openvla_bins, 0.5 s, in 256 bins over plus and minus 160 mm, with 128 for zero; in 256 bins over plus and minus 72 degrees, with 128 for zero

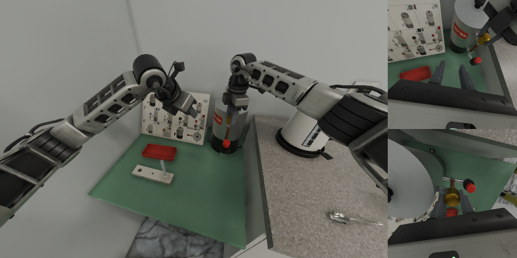R 153 -42 538, 0 76 64, 15 64 -76, 32. L -15 -60 467, 39 30 87, 77 41 -48, 34. Base. Head 5 40. Camera 582, 0 -77 -64

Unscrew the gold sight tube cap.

128 127 127 128 48 61 0 128 128 128 128 128 128 78 128 128 128 128 128
